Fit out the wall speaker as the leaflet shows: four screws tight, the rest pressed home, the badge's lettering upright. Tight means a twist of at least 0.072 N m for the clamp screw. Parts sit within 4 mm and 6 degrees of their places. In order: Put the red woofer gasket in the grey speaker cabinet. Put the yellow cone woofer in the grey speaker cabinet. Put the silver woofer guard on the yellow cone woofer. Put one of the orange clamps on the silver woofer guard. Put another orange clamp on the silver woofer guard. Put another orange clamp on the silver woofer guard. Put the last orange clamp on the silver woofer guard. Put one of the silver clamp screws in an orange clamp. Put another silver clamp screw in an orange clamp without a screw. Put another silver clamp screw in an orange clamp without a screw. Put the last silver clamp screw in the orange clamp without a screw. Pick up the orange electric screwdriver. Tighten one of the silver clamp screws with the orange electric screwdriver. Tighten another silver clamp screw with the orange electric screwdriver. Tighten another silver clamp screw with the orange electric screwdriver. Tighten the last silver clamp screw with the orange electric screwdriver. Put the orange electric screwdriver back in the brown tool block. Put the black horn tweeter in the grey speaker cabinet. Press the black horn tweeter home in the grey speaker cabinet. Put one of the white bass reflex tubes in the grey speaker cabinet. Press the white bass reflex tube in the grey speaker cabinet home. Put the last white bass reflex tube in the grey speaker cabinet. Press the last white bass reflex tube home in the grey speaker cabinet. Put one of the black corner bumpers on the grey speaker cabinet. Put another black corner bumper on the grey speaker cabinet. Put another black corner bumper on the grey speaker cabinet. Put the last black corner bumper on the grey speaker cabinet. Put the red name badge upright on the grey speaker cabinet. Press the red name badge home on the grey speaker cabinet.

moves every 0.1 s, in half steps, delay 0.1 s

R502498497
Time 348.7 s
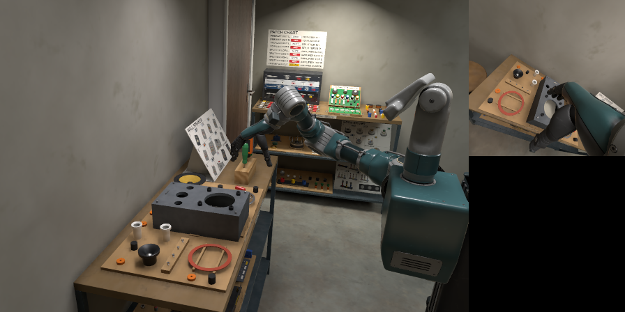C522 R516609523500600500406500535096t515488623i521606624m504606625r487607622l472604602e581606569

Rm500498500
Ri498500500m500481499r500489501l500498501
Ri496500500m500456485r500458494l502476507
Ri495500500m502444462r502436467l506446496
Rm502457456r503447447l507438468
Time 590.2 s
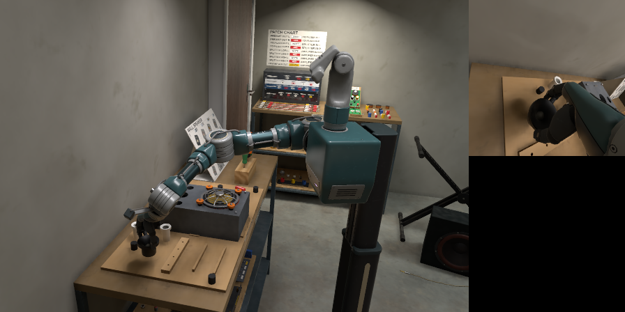C522 R433678516500600500440500580064t515506624i524585625m506585625r490541557l478541552e492613565

R514406544e494446559
R518416568e496448576
R522440589e504462595
R526462599e511480603
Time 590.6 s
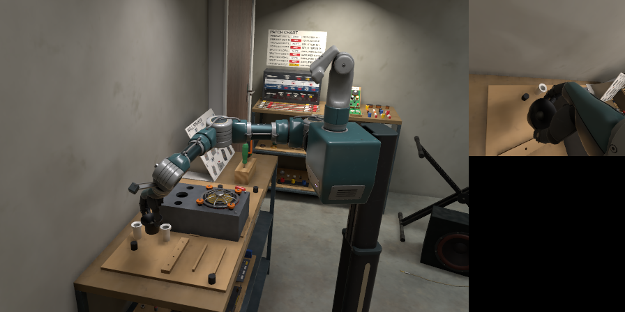C522 R436661526500600500440500580064t515506624i524585625m506585625r490542556l478542551e490603576

R529480605
R529488605
R531492606e532490602
R533492607e541486603
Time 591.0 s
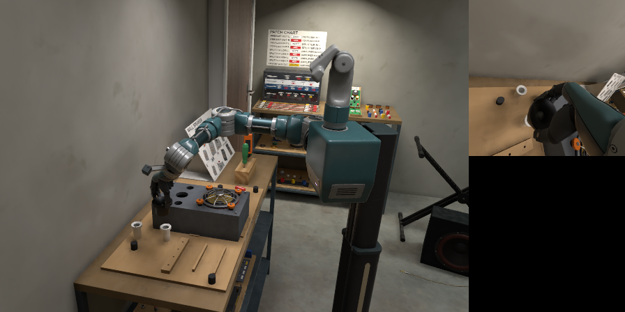C522 R441657547500600500440500580064t515506624i524585625m506585625r490542556l478542551e494600597

R534492608e548488601
R534492608
R528490606
R526494599
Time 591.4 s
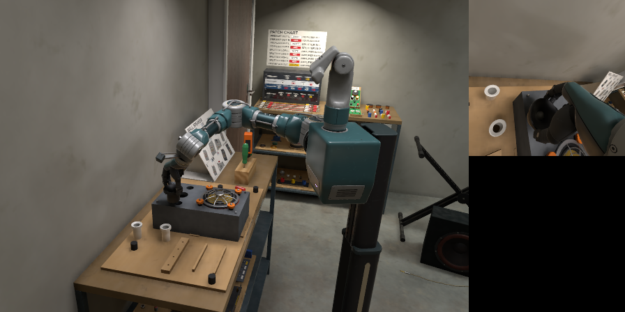C522 R448656572500600500440500580064t515506624i524585625m506585625r490542556l478542551e507598622

R522500581
R519506560e541500548
R514514534
R507516513
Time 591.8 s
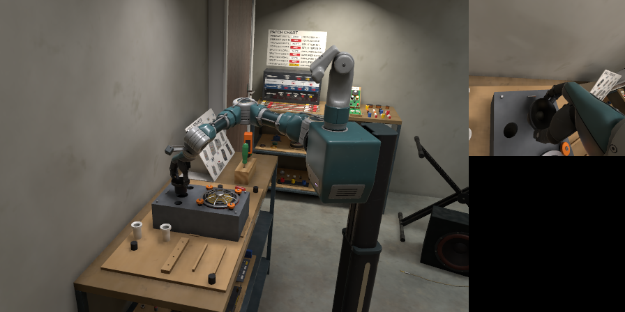C522 R452657585500600500440500580064t515506624i524585625m506585625r490542556l478542551e514599631

R504514501
hold
hold
hold
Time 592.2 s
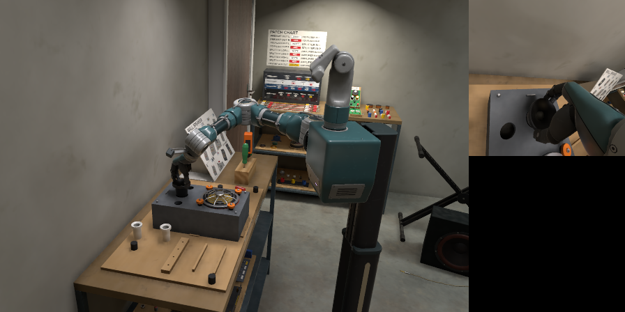C522 R452659586500600500440500580064t515506624i524585625m506585625r490542556l478542551e515599633

R503500500
R503506500
R503510500
R503508500
Rt503524498i498488499m501490499r500501500
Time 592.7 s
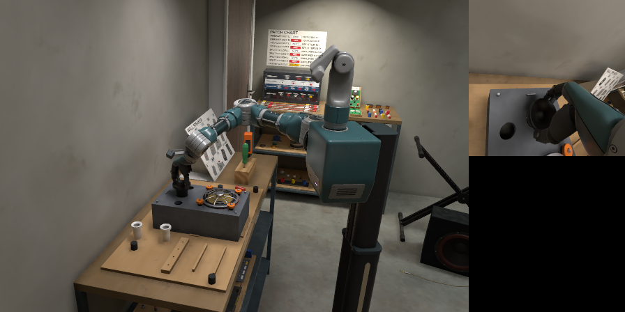C522 R452661586500600500440500580064t515506624i524585625m506585625r490542556l478542551e515600633

R504500498
hold
hold
hold
R501506498
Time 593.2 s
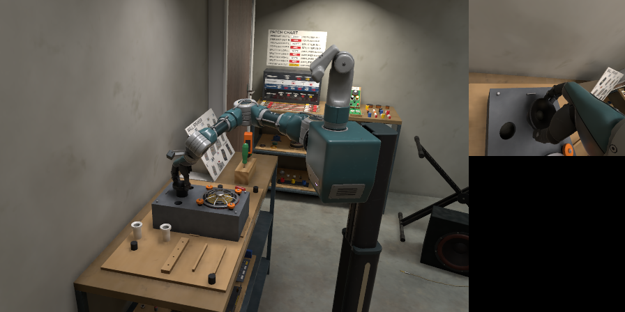C522 R452661586500600500440500580064t516506625i523585625m506585625r490543556l478542551e515600633

R501518498
R502530497
R502532497
R502528497
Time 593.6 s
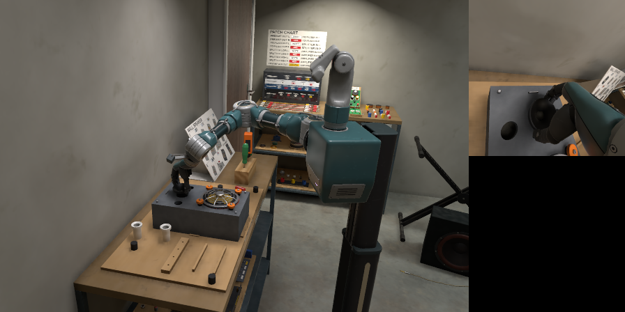C522 R452666586500600500440500580064t516506625i523585625m506585625r490543556l478542551e515602633

R504520498t500518499i499491500m500492499
R504510498t500506500i500497500m500497500
Rt500499500i500501500m500501500
Rt500499500i500501500m500501500
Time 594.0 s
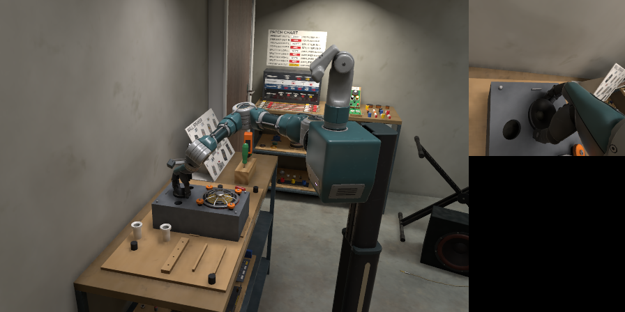C522 R452670586500600500440500580065t516505624i524585625m506586626r490543556l478542551e515604632

Rt500498500i500502500m500502500
Rt500498500i500502500m500502500
Rt500494500i500507500m500506500r500499501l500499501
Rt500493500i500508500m500508500r500497503l500499504
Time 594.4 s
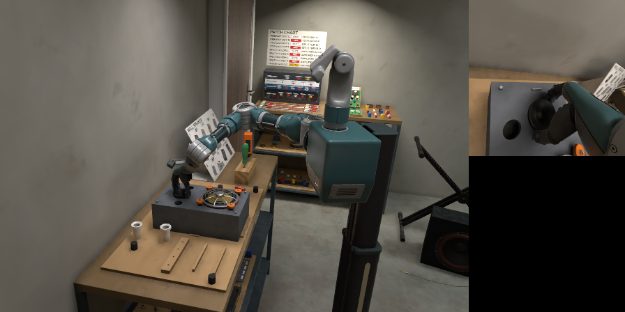C522 R452670586500600500440500580070t516503624i524588625m506589626r490543556l478542551e515604632

Rt499496500r500498506l500499503
Rr500499504l501499506
R501498498r500500503l501499504
R501490498r500500502l501499504
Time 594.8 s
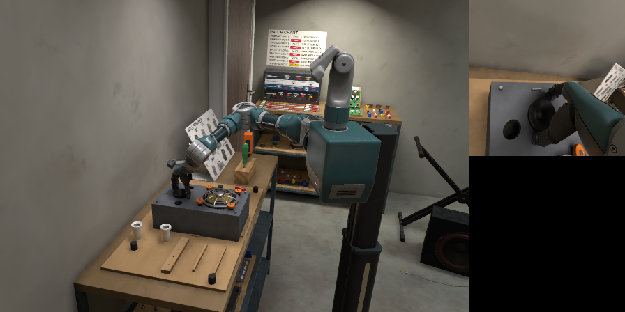C522 R452670586500600500440500580083t515498624i524595625m506596626r490540561l478540556e515604632

R503480500r500500502
R503476500r500500502e503484505
R504478498r500500502l500500501
R502486497r500500502
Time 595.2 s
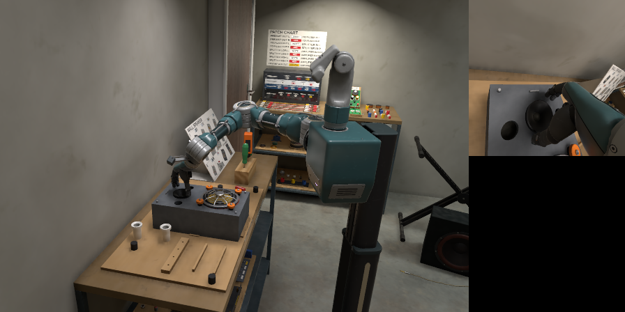C522 R452666586500600500440500580083t515498624i524595625m506596626r490540564l479539559e515602633

Rr500500502
hold
Rt500502500i500497500m500498500
Rt500508500i500492500m500492500
Rt500512500i500488500m500488500
Rt500511500i500488500m500488500
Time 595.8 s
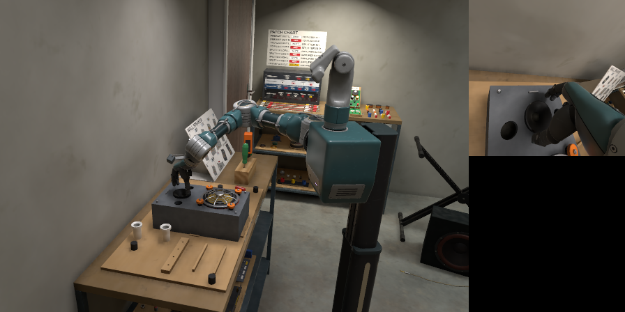C522 R452665586500600500440500580078t515500625i524592625m506594626r490540566l478539559e515601633

Rt500501500i500499500m500499500
Rt500508500i500496500m500496499r500500499l501500499
Rt500503500m500497500r500501500l501500500
Ri500496500r500500501
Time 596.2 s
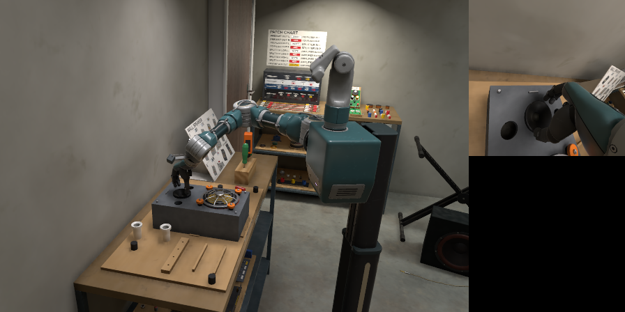C522 R452665586500600500440500580061t515509625i524584626m506585626r490540566l479539559e515601633

Rt500503500i500498500m500497500r500500501
Rt500512499i500494500m500494499r500500498l500500498
Rt500501500i500500499m500499500r500500499l499500500
R503504500i500501500m500501500
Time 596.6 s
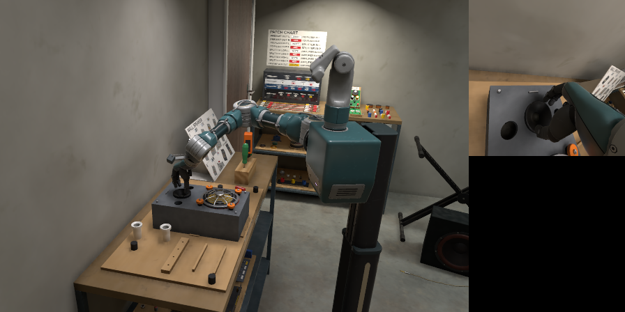C522 R452665586500600500440500580048t515516625i524579626m506579625r490540566l479539559e515601633

R503512500t500494500r500500501l500500501
R503516500
R502514497
R502508497t500499500
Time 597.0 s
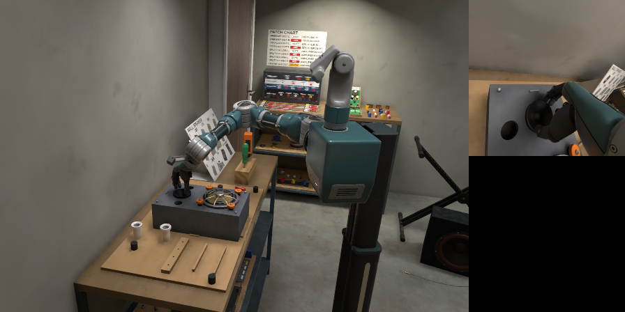C522 R452667587500600500440500580051t515514624i524580625m506580625r490540566l478539559e515602633

hold
Rm501500501
R502506497
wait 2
R502494494500494500500t500497500i500502500m501503501
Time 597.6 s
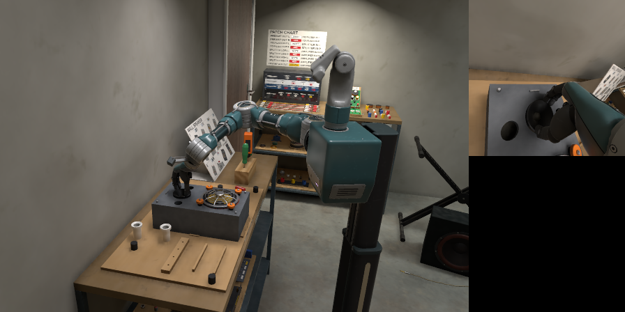C522 R452668587500600500441500580052t515513624i524580625m506580625r490540566l479539559e515603632

R501484486500486500500
R494474465500476500500
R489472443500466500500t500499500
R480472415500458500500m499500499
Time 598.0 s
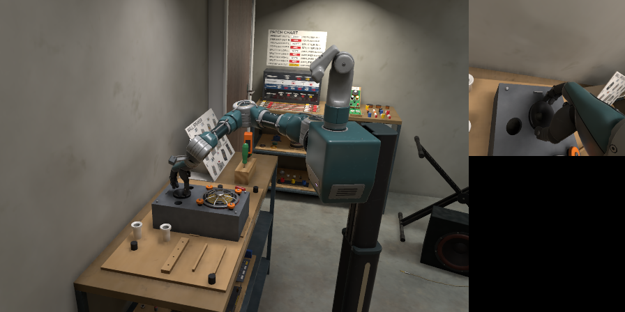C522 R451665582500600500432500573056t515511624i524582625m507583626r490540566l479539559e515602632

R475476399500452500500e467484461
R473482395500450500500
R476490405500448500500t500501500
R480506418499448502500
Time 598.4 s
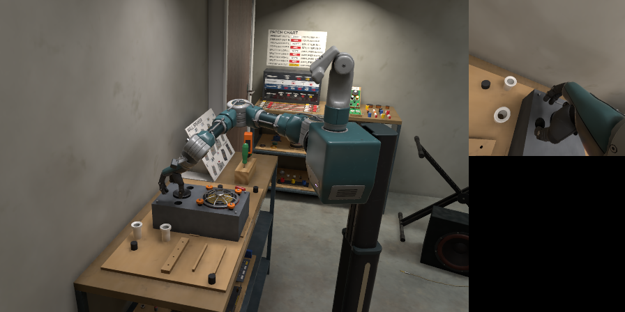C522 R446661563500600501412500547057t515511624i524582625m506583625r490540566l479539559e508599625

R483526431499448502500
R489546446497450500500e491518488
R492560458499452502500
R497566475499456502500
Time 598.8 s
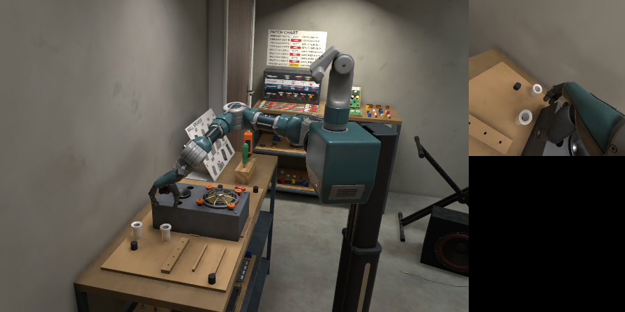C522 R442667550500600500401500513056t515511624i524582625m506583625r490540566l479539559e505601620

R501564486500464500500
R502550497500476500500
R503532500499486502500
R502514501499492502500
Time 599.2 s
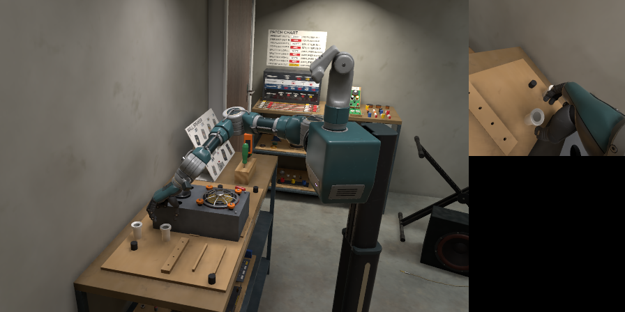C522 R442678548500600501400500491056t515511624i524582625m506583625r490540566l479539559e505606620

hold
hold
R502500497
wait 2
R504506498
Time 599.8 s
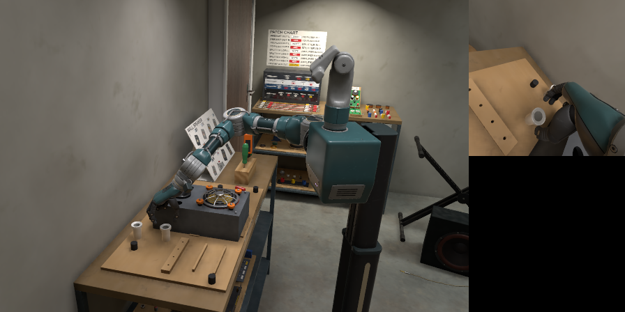C522 R442679548500600500401500488056t515511624i524582625m506583625r490540566l479539559e506608621

R504514498
R504524498
R503528500
R503526500
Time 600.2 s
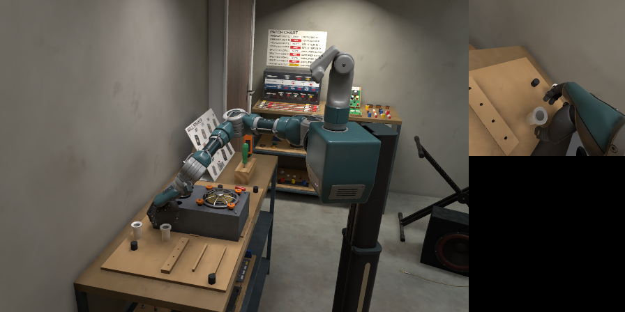C522 R442682548500600500401500488056t515511624i524582625m506583625r490540566l479539559e506609621

R502516501
hold
hold
hold
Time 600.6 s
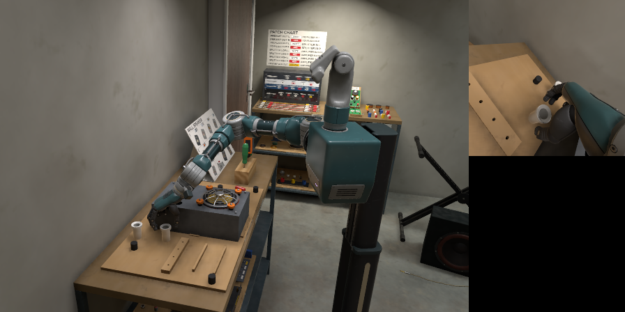C522 R442686548500600500401500488056t515511624i524582625m506583625r490540566l479539559e506611620

Rt500505500i500495500m500495500
hold
Rt500505500i500495500
Rt500504500i500495500m500495500
Rt500504500i500495500m500495500
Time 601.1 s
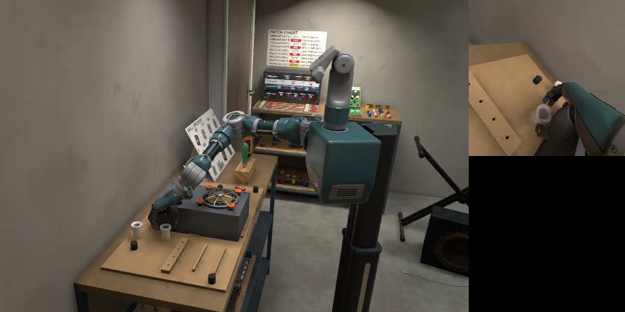C522 R442686548500600500401500488047t515516624i524577626m506578625r490540566l479539559e506611621

Rt500504500i500495500
Rt500504500i500495500m500496500
Rt500504500i500495500m500496500
Rt500504500i500494500m500496500
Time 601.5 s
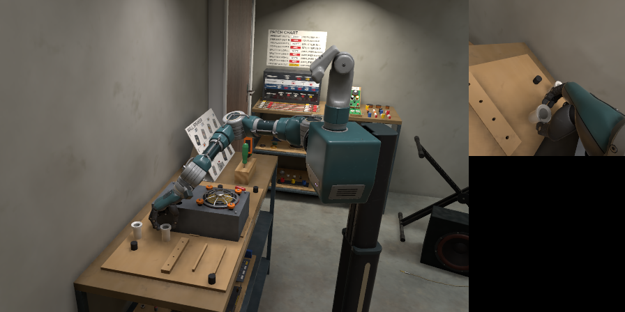C522 R442686548500600500401500488037t515520624i524572626m506573625r490540566l479539559e506611621

Rt500499500i500500499m500496500
R502492497m500495500e497488498
R504480495t500506499i499496499m500499500e497486498
R502468494t501515497i499491499m500497498r500500498l500500498e500484503
